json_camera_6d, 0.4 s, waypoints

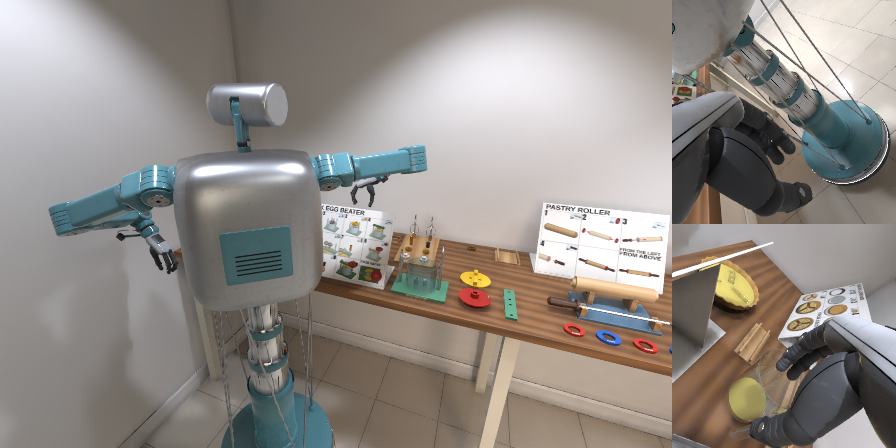R 120 -96 1490, -5 91 41, -92 -20 34, 54, tips 15 12 125, 21 81 126, 4 82 125. L -657 172 1270, 1 92 39, -91 -16 39, 33, tips 15 -23 125, 21 -71 126, 4 -71 125. Base. Camera 1585, -1 -92 -38
{"right": {"position": [0.120, -0.096, 1.490], "rotation": [-0.391, 0.364, -0.845, -0.919, -0.204, 0.337], "gripper": 0.054, "thumb": [0.015, 0.012, 0.125], "index": [0.021, 0.081, 0.126], "middle": [0.004, 0.082, 0.125]}, "left": {"position": [-0.657, 0.172, 1.270], "rotation": [-0.424, 0.354, -0.833, -0.906, -0.159, 0.393], "gripper": 0.033, "thumb": [0.015, -0.023, 0.125], "index": [0.021, -0.071, 0.126], "middle": [0.004, -0.071, 0.125]}, "base": [0.000, 0.000, 0.000]}

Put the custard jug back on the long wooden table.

{"right": {"position": [0.121, -0.097, 1.489], "rotation": [-0.390, 0.360, -0.848, -0.919, -0.205, 0.336], "gripper": 0.054, "thumb": [0.015, 0.013, 0.124], "index": [0.021, 0.082, 0.126], "middle": [0.004, 0.082, 0.125]}, "left": {"position": [-0.657, 0.172, 1.270], "rotation": [-0.431, 0.355, -0.829, -0.902, -0.157, 0.402], "gripper": 0.033, "thumb": [0.015, -0.022, 0.125], "index": [0.021, -0.070, 0.126], "middle": [0.004, -0.071, 0.125]}, "base": [0.000, 0.000, 0.000]}
